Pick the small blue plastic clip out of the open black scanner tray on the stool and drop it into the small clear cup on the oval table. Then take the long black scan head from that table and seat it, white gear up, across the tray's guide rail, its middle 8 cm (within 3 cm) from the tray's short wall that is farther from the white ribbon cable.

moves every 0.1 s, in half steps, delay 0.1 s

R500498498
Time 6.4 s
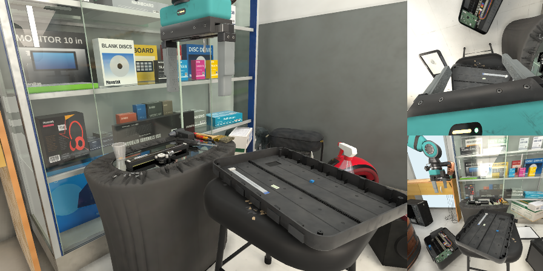C516 R497508356500600500429500570110

R509502506
R527512518500500500495
R552526537
R575542554500502500488
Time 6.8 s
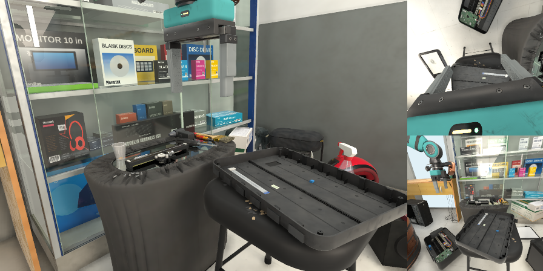C516 R499509358500600500429500570105

R592550568
R603556574500502500489
R607558577
R611558578500502498488
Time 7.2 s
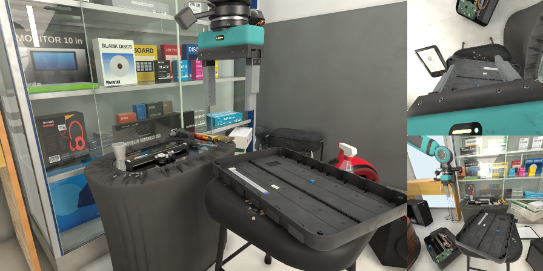C516 R514517368500600499430500571082

R608560579
R608560579502500498488
R608562579
R609564577502502500489
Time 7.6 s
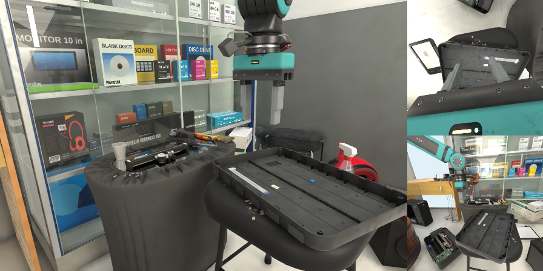C516 R531527381500600499430500571058

R608566579
R606568579500502498488
R607570577
R605572574500502498496
